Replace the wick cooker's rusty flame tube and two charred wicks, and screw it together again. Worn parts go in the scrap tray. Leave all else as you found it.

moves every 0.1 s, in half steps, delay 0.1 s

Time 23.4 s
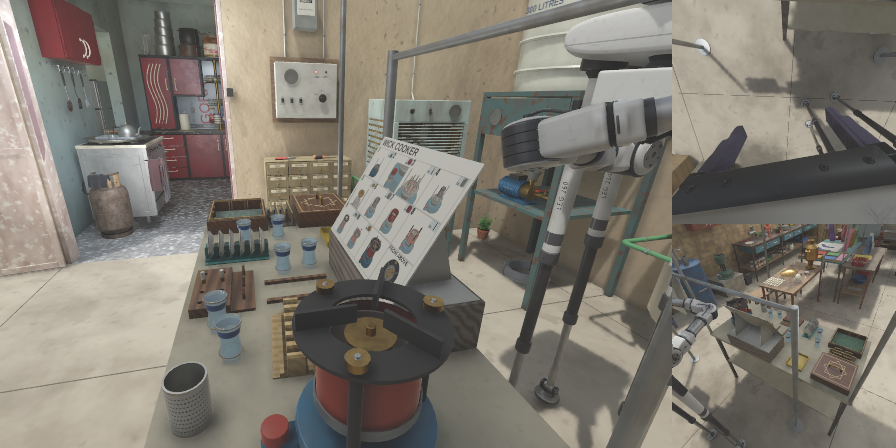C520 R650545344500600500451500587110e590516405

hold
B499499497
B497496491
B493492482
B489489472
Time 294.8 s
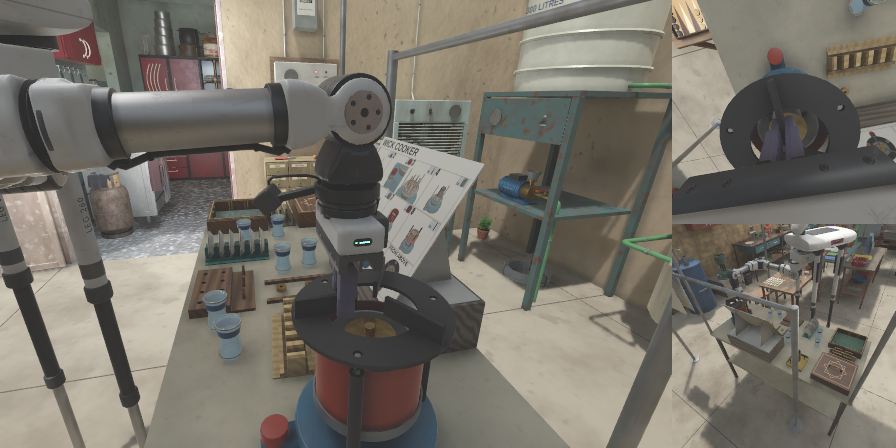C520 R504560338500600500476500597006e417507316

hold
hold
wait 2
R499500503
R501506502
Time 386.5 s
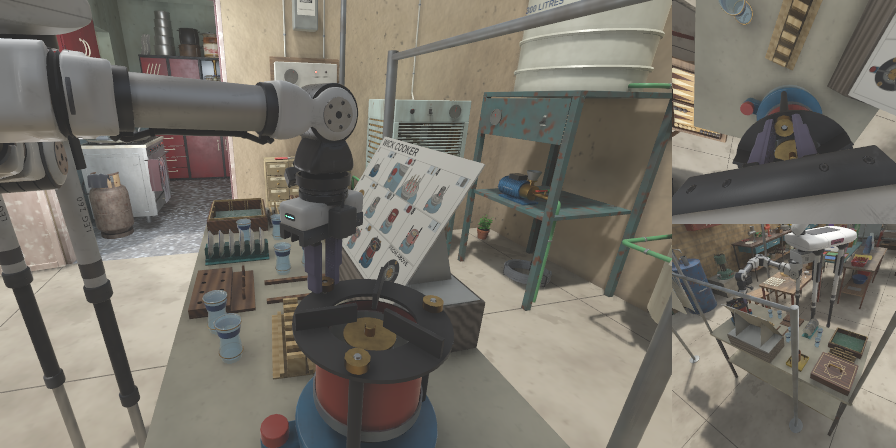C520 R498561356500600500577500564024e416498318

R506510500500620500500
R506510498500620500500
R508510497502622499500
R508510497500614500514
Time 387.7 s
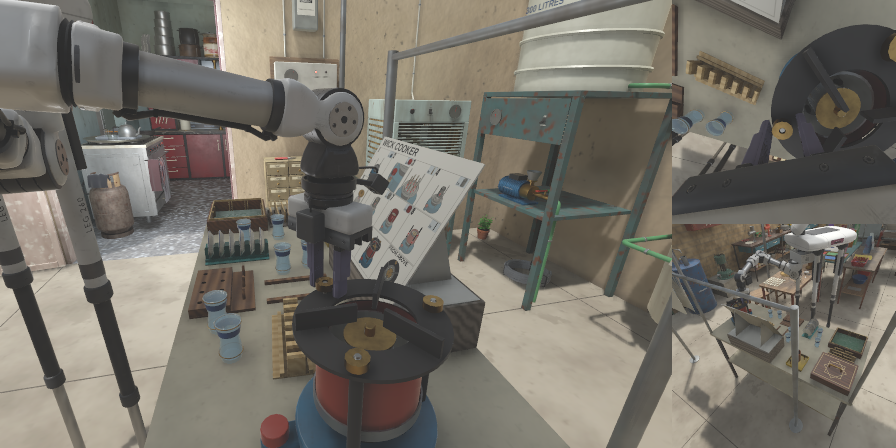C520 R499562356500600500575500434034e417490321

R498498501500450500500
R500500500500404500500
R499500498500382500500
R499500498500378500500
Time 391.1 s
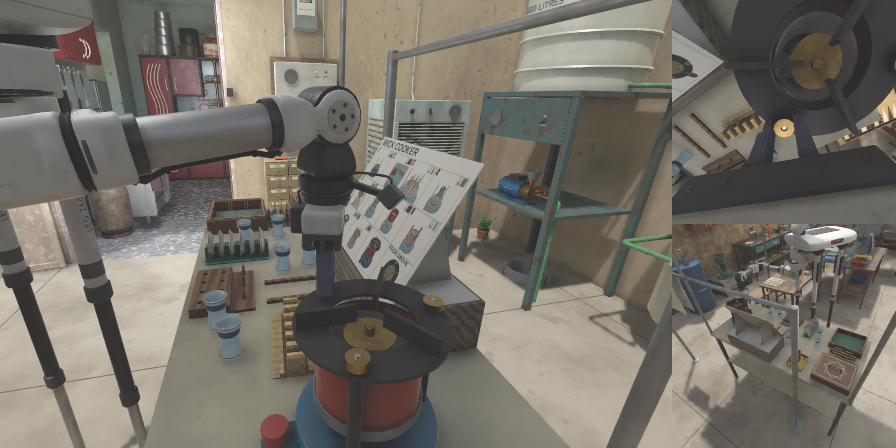C520 R498561356500600500482500402026e418514315

R499502498500622500500
R500502500500622500500
R500502500500622500500
R502500499500622500500
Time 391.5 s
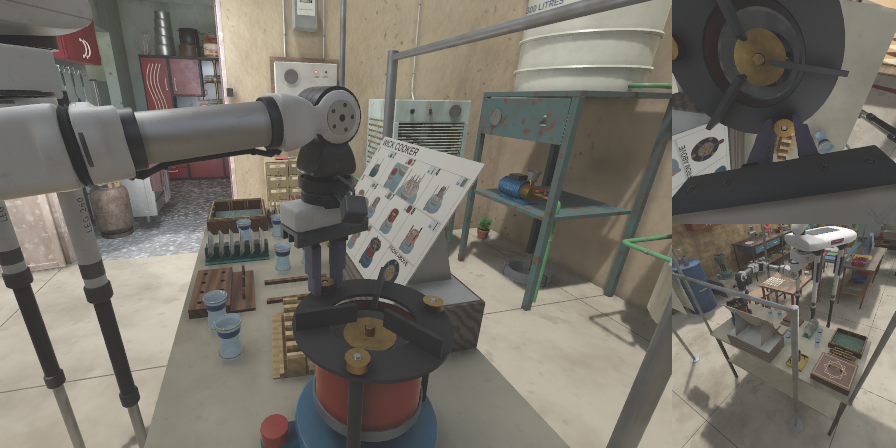C520 R498561355500600500412500452026e418511315

R502500499500622500500
R502500499500622500500
R503500501500622500500
R504500501499622498500e498492501
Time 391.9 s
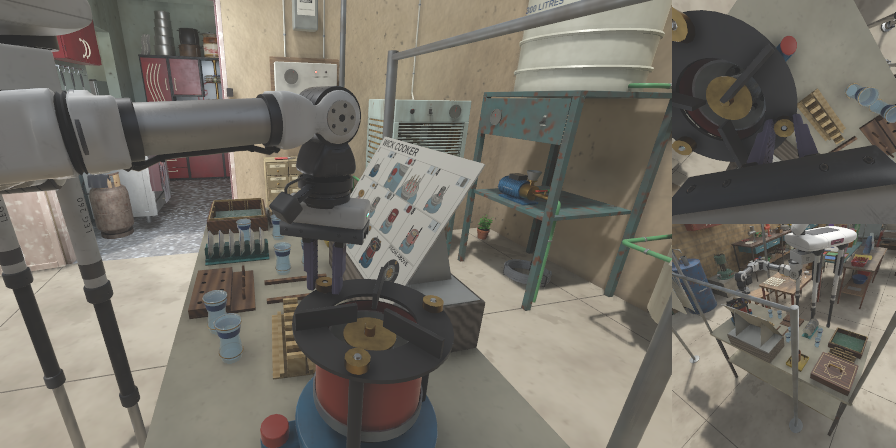C520 R498561355500600500413500549026e417507316

R504500499499622498500
R506500498501624497500
R506500498499624498500
R506500498499622498500
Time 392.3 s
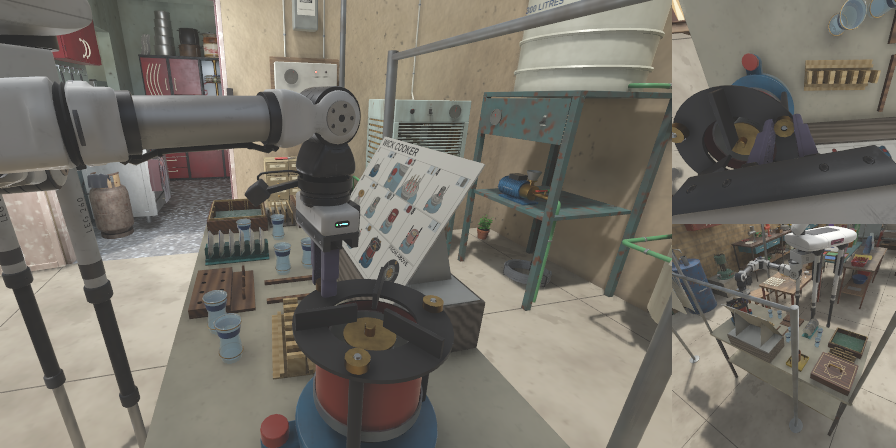C520 R498561355500600500484500599026e417504316

R506500498499622498500
R505500496499622498500
R505500496499622498500
R505500496499624498500
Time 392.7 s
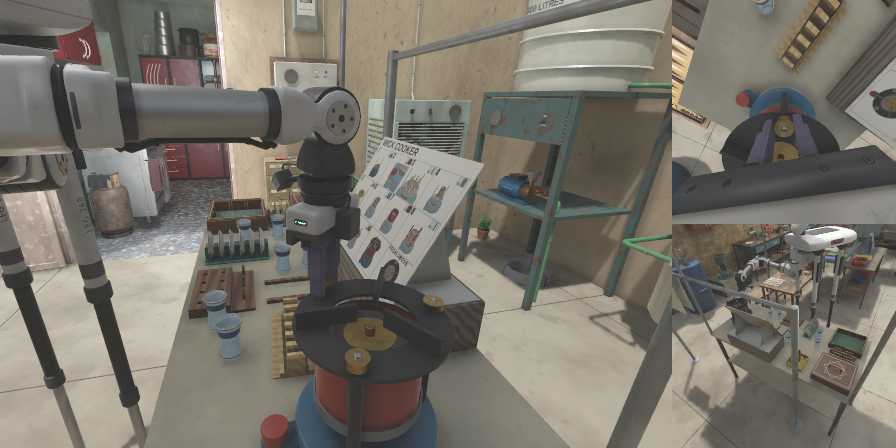C520 R498561356500600500567500575026e416500317

R505502496499624498500
R504502494497622499500
R504500494498622501500
R502500495500622500500
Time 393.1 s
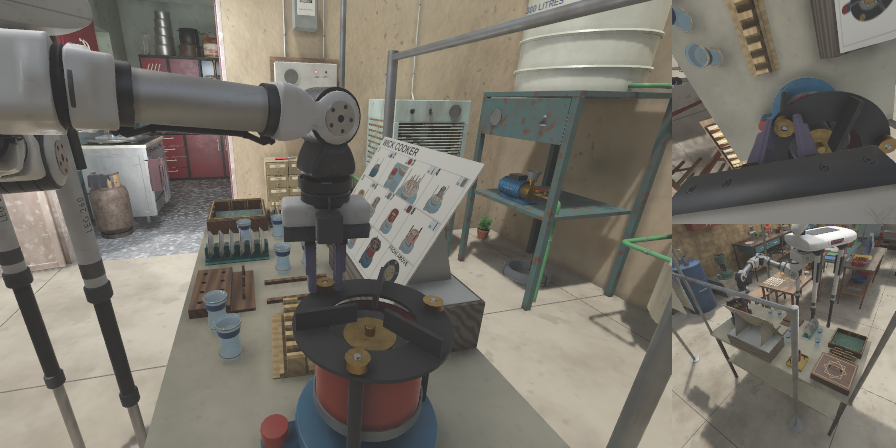C520 R498562356500600500600500505026e416495319

R502500495497614499515
R502500495498574501508e500486506
hold
R501500497500504500500
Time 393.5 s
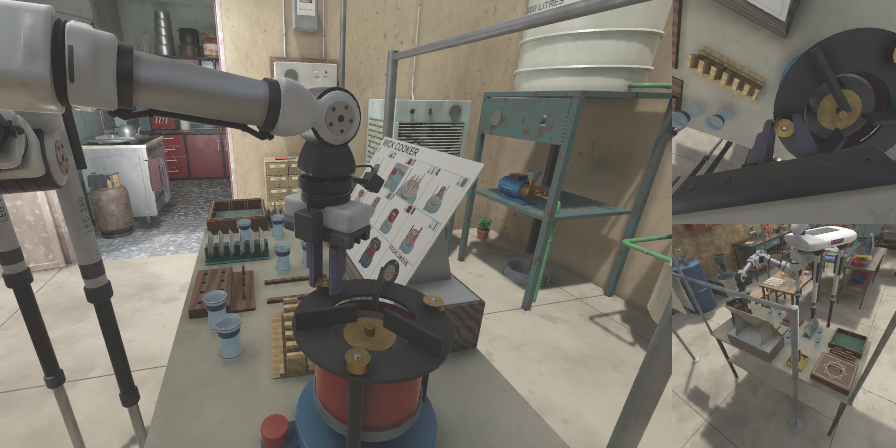C520 R498562356500600500576500435031e416490321

hold
hold
R500500500500492500500
R500500500500450500500
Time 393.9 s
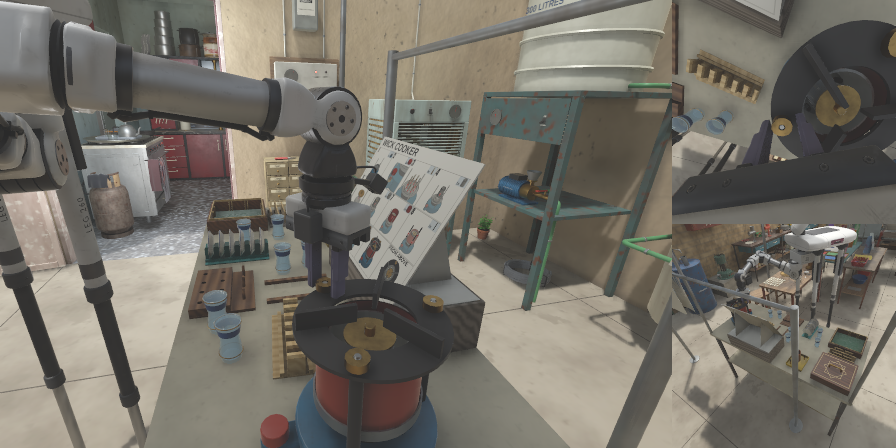C520 R498562355500600500575500434034e416491320

R500500500500404500500
R498502501500382500500
R500500500500378500500
R500500500500378500500
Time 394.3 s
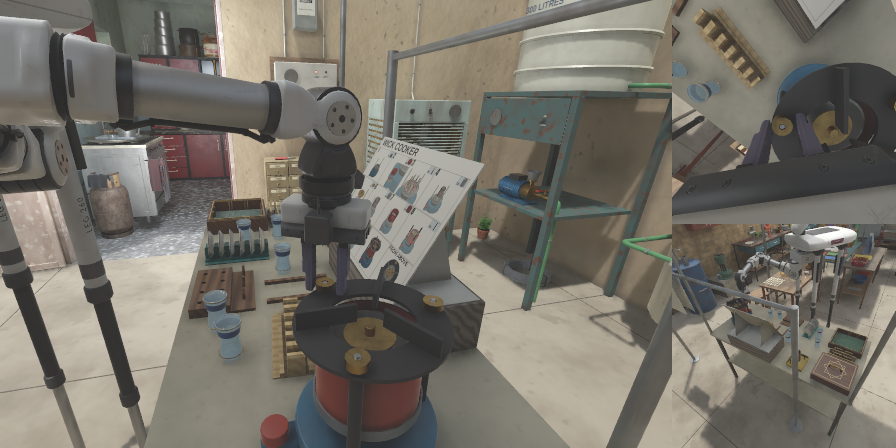C520 R498562355500600500599500485034e416494319

R500500500500378500500
R500502500500378500500
R500500500500378500500
R500500500499378498500
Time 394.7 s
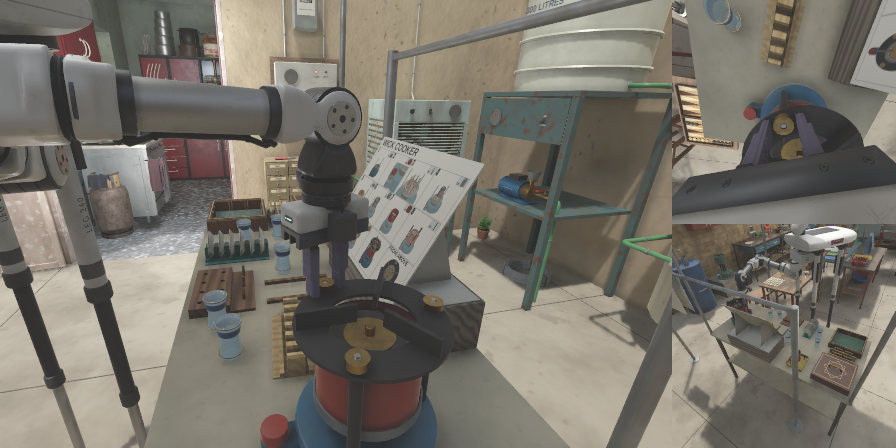C520 R498562355500600500573500568034e416500317

R500500500499378498500
R500500500500378500500
R500500500500378500500
R500502500500378500500
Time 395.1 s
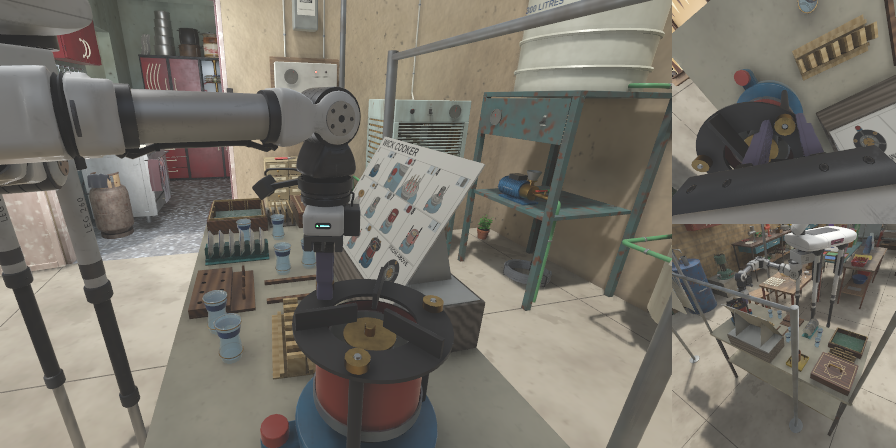C520 R499561355500600500481500598034e417505316

R499502498498378501500
R502500499498378501500
R501500502500378500500
R500500500500378500500
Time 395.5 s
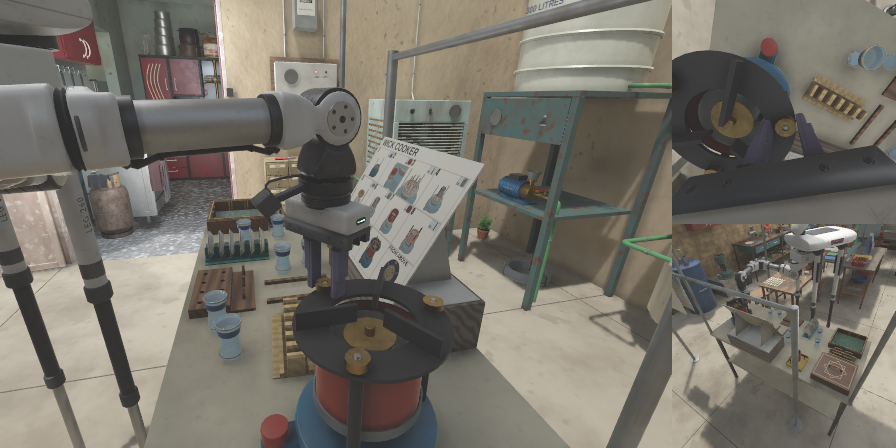C520 R499562355500600500417500556034e417508316

R500500500500378500500
R500500500500378500500
R500500500500378500500
R499500498498378501500
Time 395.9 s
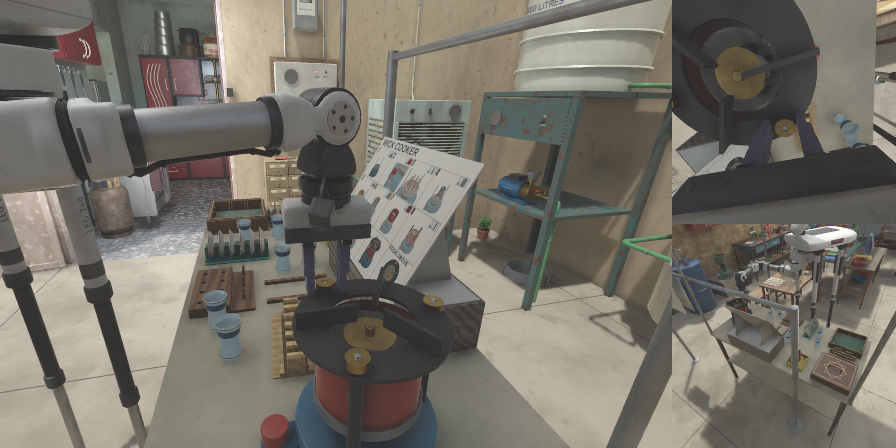C520 R499562355501600500408501460034e417511315

R500502500498378501500e504516501
R500502500500378500500
R500500500500386500466
R498498501500428500500
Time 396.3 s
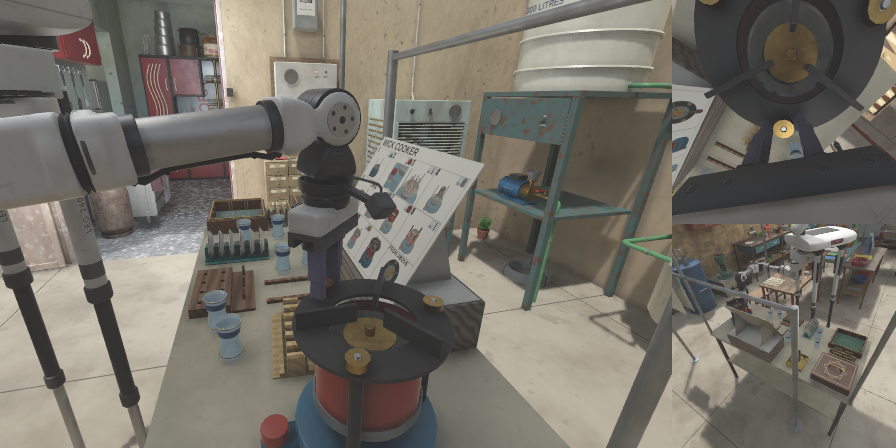C520 R498562355501600500464500407034e418514315

hold
R500500500500496500500
hold
hold
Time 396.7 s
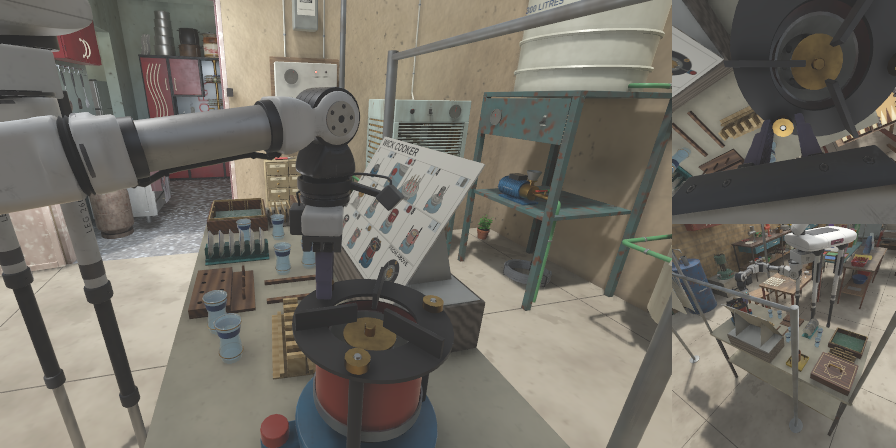C520 R498562356501600500495500400027e418514315

hold
hold
R501502497498550501500
R501502497498600501500
R501502497500622500500
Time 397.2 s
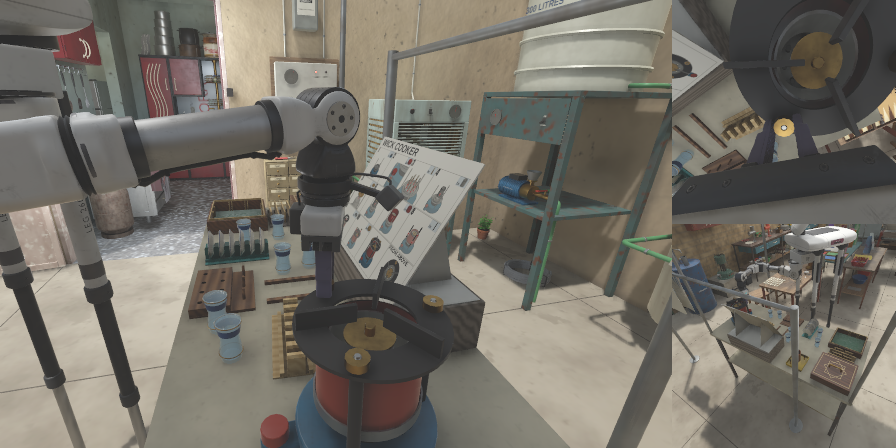C520 R498562356500600500483500402026e418514315

R501502497500624500500
R501500497500624500500
R501500497500624500500e500496500
R501500497500624500500
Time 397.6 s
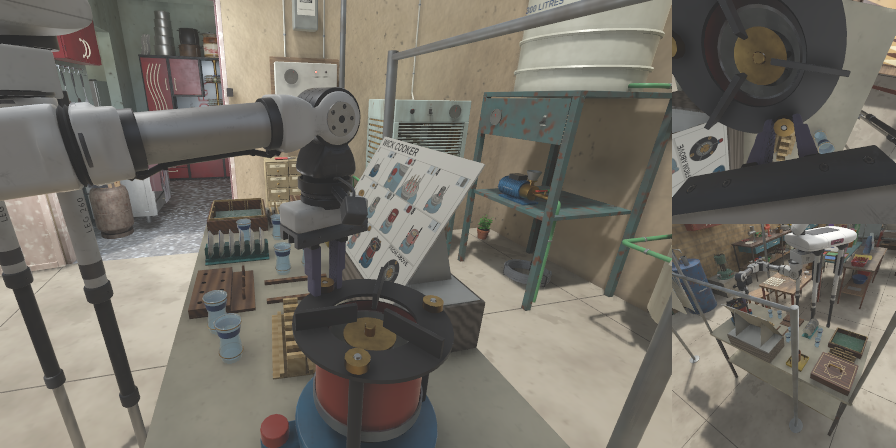C520 R498562356500600500413500451026e418511315

R502500499500626500500
R504500499500626500500
R504502499500624500500
R504502499500624500500
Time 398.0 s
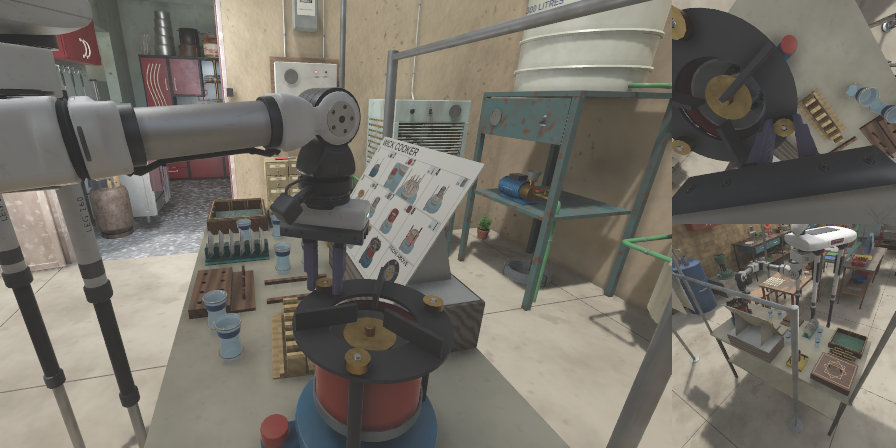C520 R498562356500600500408500538026e417509315

R504502499500624500500
R504502499500624500500
R504502499499624498500
R504502499499626498500
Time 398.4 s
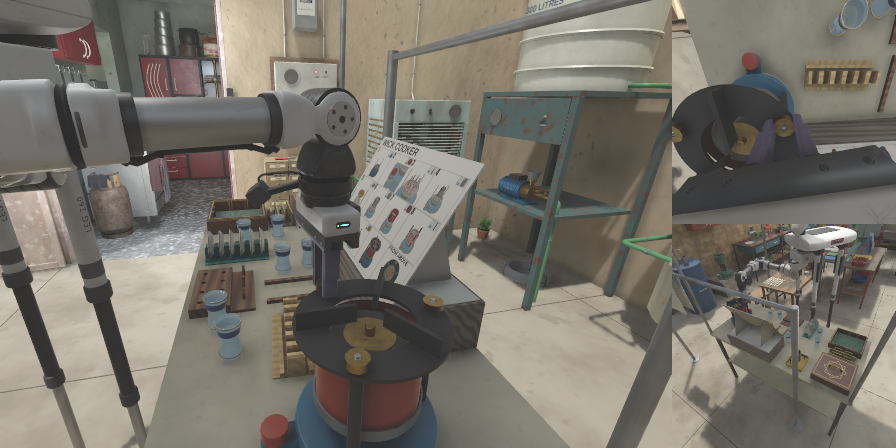C520 R498562356500600500483500598026e417505316

R504500499499626498500
R504500499499624498500
R503500497499624498500
R503500497499624498500
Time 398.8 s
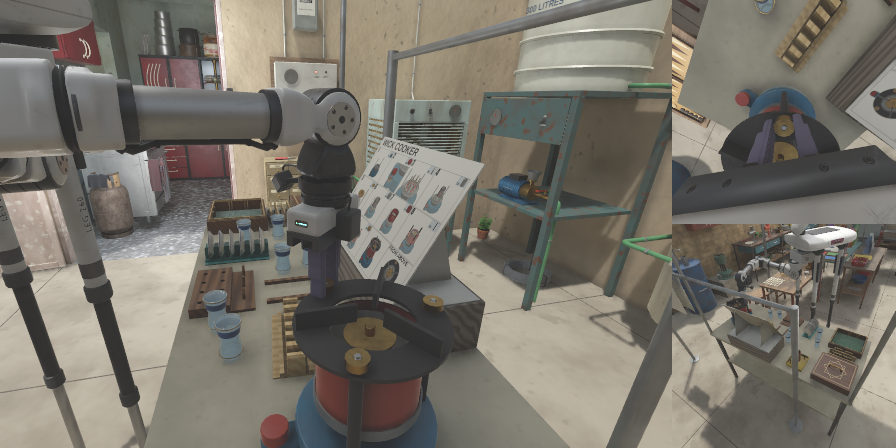C520 R498562356500600500566500575026e417500317

R503500497499624498500
R503500497499624498500
R504500499499624498500
R503500497499626498500e499478509
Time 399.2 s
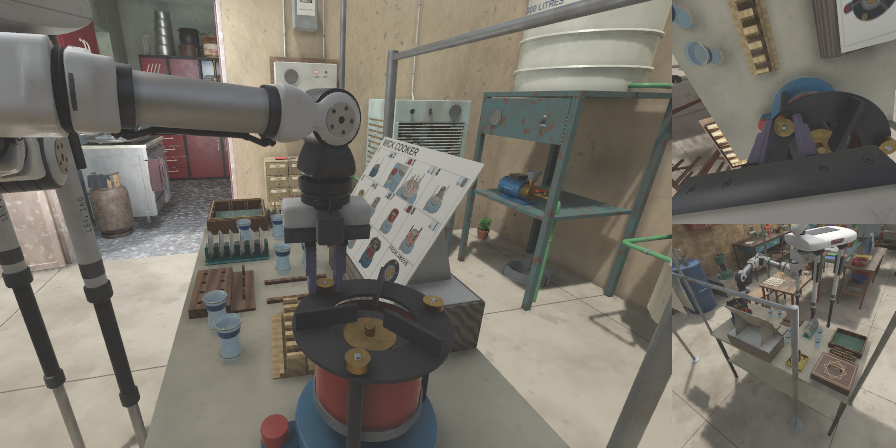C520 R498562356500600500600500506026e416496318

R503500497499618498514
R503500497499574498508
R503500497499528498500
hold
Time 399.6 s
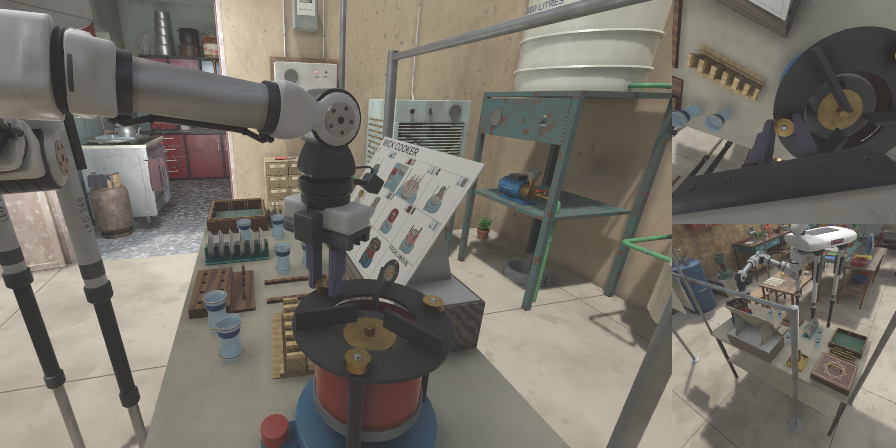C520 R498562356500600500576500435028e416492320

R502502499500502500500
R500500500
R500500500500492500500
R500500500500450500500
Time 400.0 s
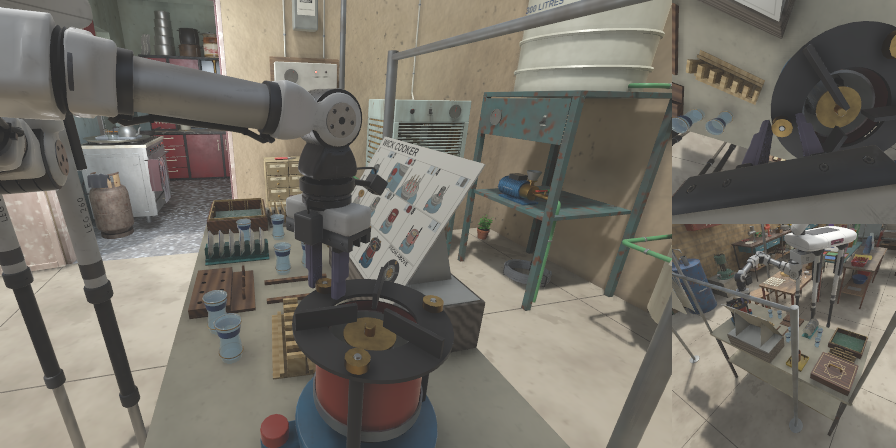C520 R499562355500600500575500434034e416492320

R498500501498406501500
R500500500498384501500
R500500500500378500500
R499502498500378500500
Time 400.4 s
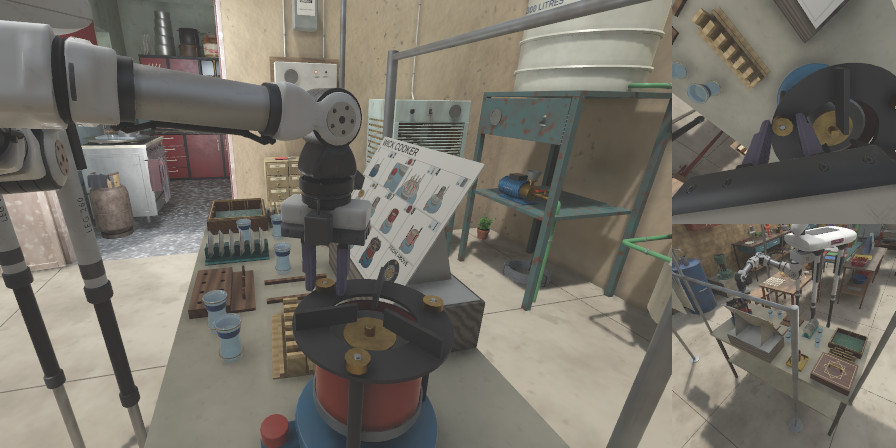C520 R498562355500600500599500485034e416495319

R499500498500378500500
R500500500500378500500
R500500500500378500500
R500500500500378500500
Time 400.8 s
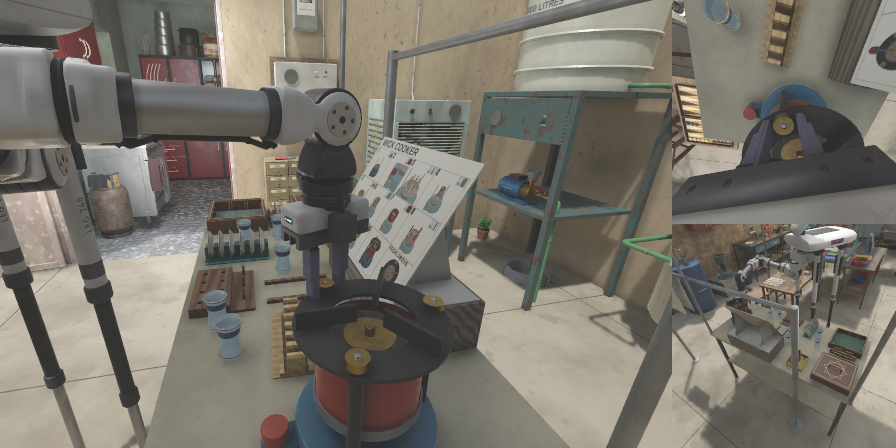C520 R498562355500600500565500576034e417501317

R500500500500378500500
R500500500500378500500
R500500500500378500500
R500500500500378500500
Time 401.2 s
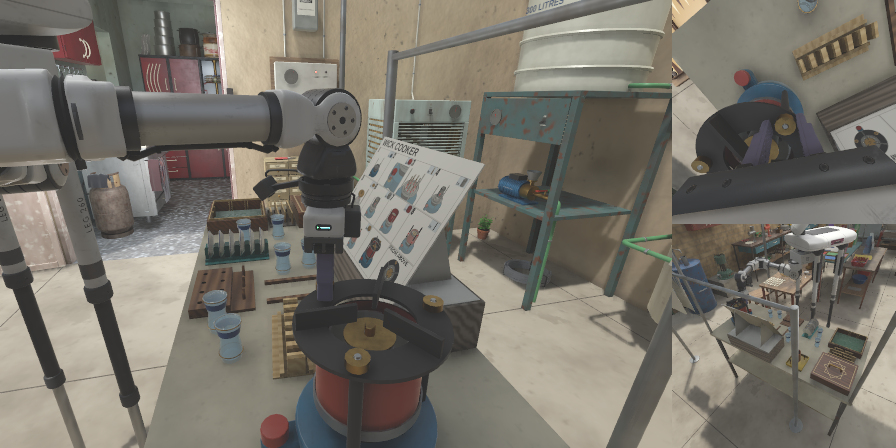C520 R499562355500600500492500600034e417505316

R500500500500378500500
R500500500500378500500
R500500500500378500500
R500500500500378500500
